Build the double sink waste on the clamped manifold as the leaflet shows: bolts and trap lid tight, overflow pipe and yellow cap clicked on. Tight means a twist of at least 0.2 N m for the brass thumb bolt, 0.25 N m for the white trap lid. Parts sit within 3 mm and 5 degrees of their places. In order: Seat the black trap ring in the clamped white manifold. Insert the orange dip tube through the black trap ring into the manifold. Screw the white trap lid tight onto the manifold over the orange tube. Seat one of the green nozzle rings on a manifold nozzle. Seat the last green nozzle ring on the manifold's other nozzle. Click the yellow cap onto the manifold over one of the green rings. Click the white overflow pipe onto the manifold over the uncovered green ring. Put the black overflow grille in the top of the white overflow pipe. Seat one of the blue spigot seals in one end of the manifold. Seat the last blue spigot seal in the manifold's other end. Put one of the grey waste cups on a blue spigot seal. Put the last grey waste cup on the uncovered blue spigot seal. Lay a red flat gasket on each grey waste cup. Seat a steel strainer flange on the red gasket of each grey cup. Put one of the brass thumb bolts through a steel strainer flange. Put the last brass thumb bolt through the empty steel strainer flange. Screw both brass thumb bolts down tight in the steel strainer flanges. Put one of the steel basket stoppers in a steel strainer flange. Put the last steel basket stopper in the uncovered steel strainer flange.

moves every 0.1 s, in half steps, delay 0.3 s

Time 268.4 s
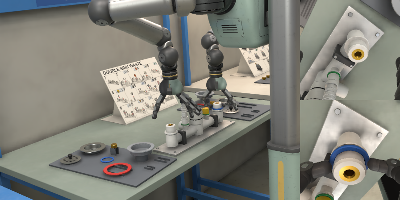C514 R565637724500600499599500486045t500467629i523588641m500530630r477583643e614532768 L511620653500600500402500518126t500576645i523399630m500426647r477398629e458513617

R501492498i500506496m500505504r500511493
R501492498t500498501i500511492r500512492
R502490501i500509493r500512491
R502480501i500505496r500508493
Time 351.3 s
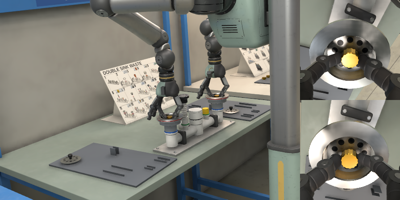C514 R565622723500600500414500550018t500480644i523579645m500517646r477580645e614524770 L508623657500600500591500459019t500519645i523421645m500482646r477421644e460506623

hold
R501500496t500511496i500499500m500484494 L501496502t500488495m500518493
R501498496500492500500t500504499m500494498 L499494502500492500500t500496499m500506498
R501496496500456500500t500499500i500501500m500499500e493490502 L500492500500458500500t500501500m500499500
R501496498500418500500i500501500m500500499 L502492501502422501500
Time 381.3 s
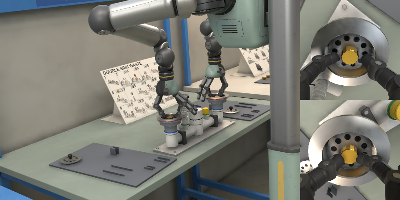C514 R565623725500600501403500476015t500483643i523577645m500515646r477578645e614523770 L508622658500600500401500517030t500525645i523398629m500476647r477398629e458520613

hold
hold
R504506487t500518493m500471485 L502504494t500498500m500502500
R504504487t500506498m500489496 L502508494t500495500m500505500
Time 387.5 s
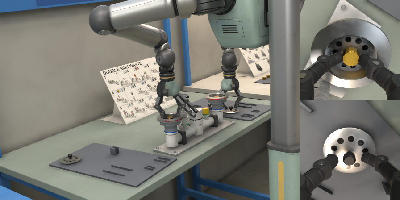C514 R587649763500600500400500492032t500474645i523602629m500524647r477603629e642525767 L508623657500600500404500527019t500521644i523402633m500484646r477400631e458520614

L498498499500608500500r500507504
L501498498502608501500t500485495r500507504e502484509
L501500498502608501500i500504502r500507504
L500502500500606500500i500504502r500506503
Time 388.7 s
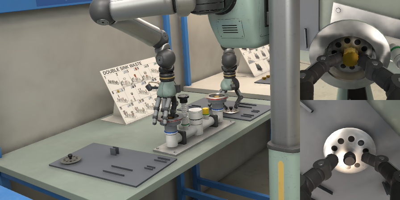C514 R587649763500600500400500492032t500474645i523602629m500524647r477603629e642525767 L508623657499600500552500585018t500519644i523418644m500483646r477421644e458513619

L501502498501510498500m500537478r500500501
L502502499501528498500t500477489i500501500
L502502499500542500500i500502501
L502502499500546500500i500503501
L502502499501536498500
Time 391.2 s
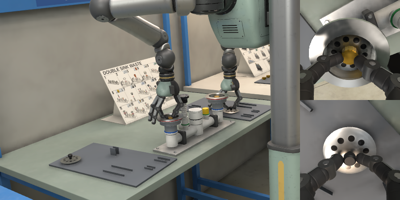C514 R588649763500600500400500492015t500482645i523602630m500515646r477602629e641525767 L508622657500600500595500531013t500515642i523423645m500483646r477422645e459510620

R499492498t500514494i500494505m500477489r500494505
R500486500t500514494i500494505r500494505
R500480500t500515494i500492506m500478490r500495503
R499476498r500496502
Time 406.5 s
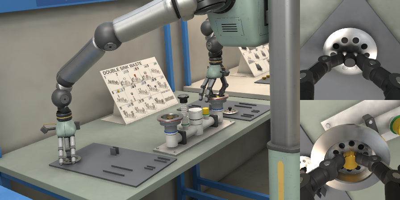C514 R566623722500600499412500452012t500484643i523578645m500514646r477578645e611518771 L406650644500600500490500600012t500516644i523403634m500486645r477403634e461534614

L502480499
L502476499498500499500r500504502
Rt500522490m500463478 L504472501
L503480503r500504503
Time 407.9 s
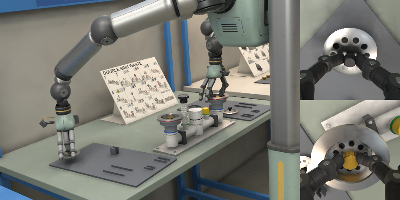C514 R566623722501600499412500452014t500483643i523578645m500515646r477578645e610518771 L406643644500600500490500600012t500516644i523413641m500486645r477417643e459529610

hold
Rt500511496m500479491 L506488502
R500500508t500499500m500499500 L512470501
Rm500501500 L532454505
L562446510
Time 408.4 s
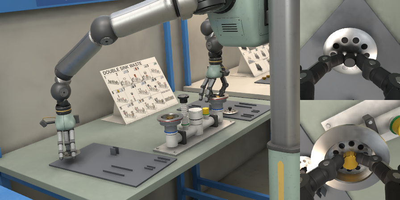C514 R566623722501600499412500452015t500483643i523578645m500515646r477578645e610518771 L406643644500600500490500600012t500516644i523412641m500486645r477423645e459528609

R500500506t500499500m500499499 L584444512
R501498504i500502499m500499499r500502499 L595442516
R501484502t500495500i500505498m500503499r500505498 L602450516
R502464501t500492501i500514492m500505499r500514493 L605458512
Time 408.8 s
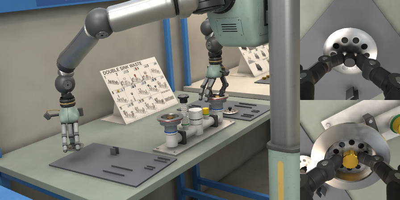C514 R565623723500600500412500452021t500481644i523578645m500519647r477578645e611518771 L415633645500600500490500600012t500516644i523412641m500486645r477423645e456518597

R494452513t500494501i500517490r500516491e503464503 L607462513
R480454538t500497501i500516490m500503500r500513491 L605464512
R473470563i500512492r500512491 L604464514501498498500
R474494582i500507494 L606466515
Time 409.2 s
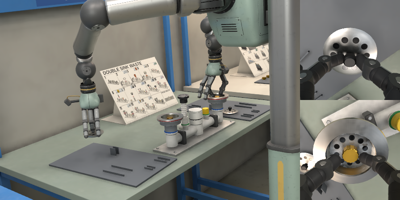C514 R565618724500600500412500452029t500476644i523586641m500522646r477587641e612513771 L437623648499600500490500600012t500516644i523412641m500486645r477423645e456513587

R486516590 L609468513e498488520
R503530588500502500500i500502498r500503498 L608468515
R522540580i500504496 L607470513
R541548573i500504496 L612474510
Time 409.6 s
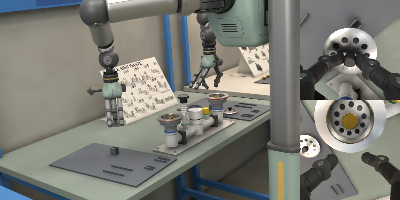C514 R559613738500600500412500452032t500474645i523600632m500524646r477600631e618510772 L460616651500600500489500599012t500516644i523412641m500486645r477423645e456510587

R556550558 L613478513e498488564
R567550543e552514494 L609486513e499478581
R575550529 L601492511
R576546516501502502500 L593498509
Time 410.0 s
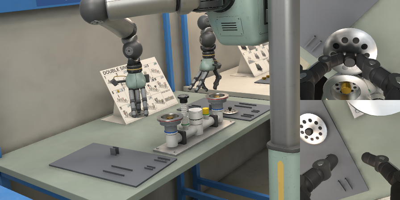C514 R565623756501600499412500453032t500474645i523599633m500524646r477603629e628513771 L484610655500600500489500599012t500516644i523412641m500486645r477423645e455508596

R569544508i500504496 L574510503
R549534502 L540524499
R530522498 L514526496
L501514496
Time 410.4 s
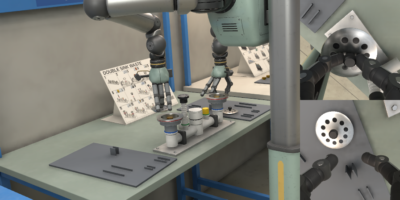C514 R581634762500600499411500454032t500474645i523598633m500524646r477603629e640516769 L505609657500600500489500599012t500516644i523412641m500486645r477423645e457509612

Ri500506494
hold
Ri500504496
Ri500504496
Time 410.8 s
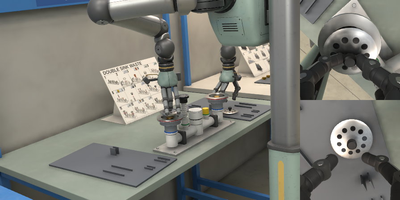C514 R586638762500600500411500453032t500474645i523598633m500524646r477603629e643517768 L508613657500600500489500599012t500516644i523412641m500486645r477423645e457512614

hold
Ri500504496 L499498496
L498500493
hold
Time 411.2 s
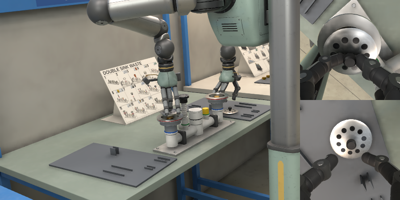C514 R586638762500600500411499454032t500474645i523598633m500524646r477603629e643517768 L508613658500600500489500599012t500516644i523412641m500486645r477423645e457512614

hold
Ri500504496 L501498498
R501500496
R500512494 L502502499
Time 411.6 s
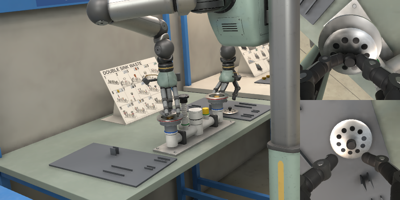C514 R586638762500600500411500454032t500474645i523598633m500524646r477603629e643517768 L508613657500600500489500599012t500516644i523412641m500486645r477423645e457512613

R501528490 L502506499
R500536492i500506494 L500508500
R497538495 L500508500
R497528497i500504496
R501518498i500504496
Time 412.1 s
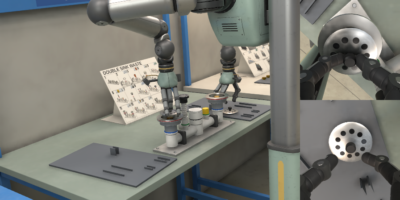C514 R586642761500600500411500454032t500474645i523598633m500524646r477603629e640520768 L508614657500600500489500599012t500516644i523412641m500486645r477423645e457513614

R502508499
Ri500504496
hold
hold
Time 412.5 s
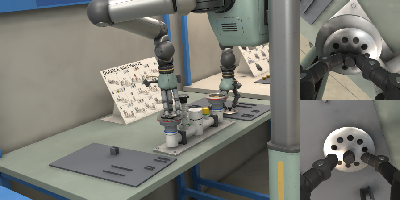C514 R586648761500600500411500454032t500474645i523598633m500524646r477603629e638522768 L508615658500600500489500599012t500516644i523412641m500486645r477423645e458513614

hold
Ri500504496
R499498498
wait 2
R501498498501500498500i500504496
hold
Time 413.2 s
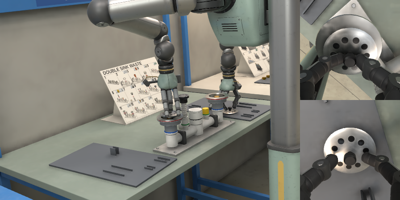C514 R586648761500600500411499454032t500474645i523598633m500524646r477603629e638522768 L508615658500600500489500599012t500516644i523412641m500486645r477423645e458513614

hold
L499502496
Ri500504496 L497504495
L497508495
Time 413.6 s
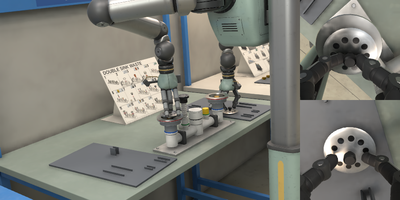C514 R586648761500600500411500454032t500474645i523598633m500524646r477603629e637522769 L508615658500600500489500599012t500516644i523412641m500486645r477423645e458513614

L501510496
L501510496
L501508496
Ri500504496
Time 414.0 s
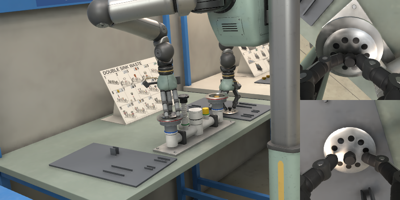C514 R586648761500600500411500454032t500474645i523597634m500524646r477603629e637522769 L508617657500600500489500599012t500516644i523412641m500486645r477423645e458515614

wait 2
R499500496t500503500i500505495m500497500 L502498499t500493498m500510497
R499502496t500507500m500494500 L502496499t500499500m500501500
Rt500510500m500491500 Lt500501500m500499500
Rt500503500m500498500 L501498496
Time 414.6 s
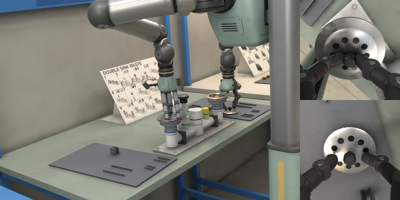C514 R586649761500600500411500454031t500474645i523597634m500524646r477603629e637522769 L508618657500600500489500599012t500516644i523412641m500486645r477423645e458515614

Rt500505499i500504496m500493498r500499501 Lt500501499m500500499
Rt500501500i500505495m500499500r500500499 L501498496t500502500i500499499m500499500r500498499
Rt500504500m500497500 L501494498t500506500i500497498m500495500r500495498
Rt500501500m500499500 L501490498t500508500i500492494m500493500r500486493
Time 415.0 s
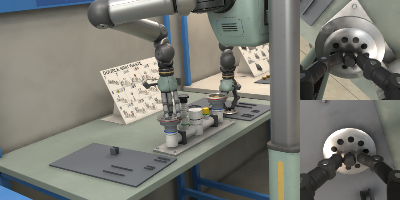C514 R586649761500600500411500454018t500481645i523597634m500517646r477602629e637523769 L508617657500600500489500599016t500518644i523412641m500484646r477423645e458515614

R501494498t500507497i500503498m500490496r500500499 L501486498i500491494m500494501r500486492
R501490498t500509496i500499501m500486494r500497502e495492503 L501482498i500492493r500484490
R499484498t500507497i500495504m500490496r500495504 L501472498i500493494r500487491
R499480496t500507498i500493506m500489497r500495504 L500466500i500494495r500491493e501472504
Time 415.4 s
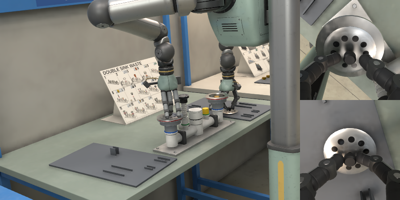C514 R586649761500600500411500454015t500483645i523598633m500515646r477598633e637522769 L508616657500600500489500599028t500524644i523406637m500478646r477412639e457514614

R501474498i500493505m500488496r500497502 L499466498499498502500t500500501r500495496e500462508
R501474498r500498501e500492500 L501472496i500498498e500466506
R499484498t500509497i500498501m500487495r500498501 L501484496500500500500e500482500
Rr500496502 L501494496
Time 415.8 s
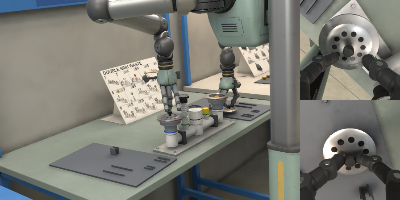C514 R586645761500600500411500453013t500484644i523591638m500514646r477591639e638520769 L508609657500600500489500599032t500526644i523398630m500477647r477399630e457508614

R499496498i500502499m500486495r500495503
Rm500486494r500495503
R499494498t500510496m500485494r500495503
R495480496
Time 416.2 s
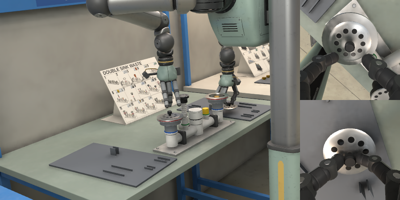C514 R585643761500600500411500454013t500484644i523585642m500514646r477587641e639519769 L508607657500600500489500599031t500526645i523398629m500477647r477397629e457506615

R484462497m500484493r500498501
R459444496t500511496
R438432492m500483493
R426426482500502500500t500512495m500482492r500499500
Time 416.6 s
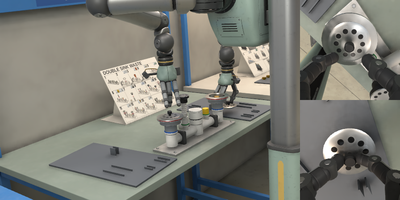C514 R584639761500600500412500453012t500484644i523588641m500514646r477582644e639517769 L508607657500600500489500599031t500526645i523398629m500477647r477397629e457506615

R429428473m500481492
R433426459r500499500e439468509
R441426447500502500500t500512495r500498501
R457434435
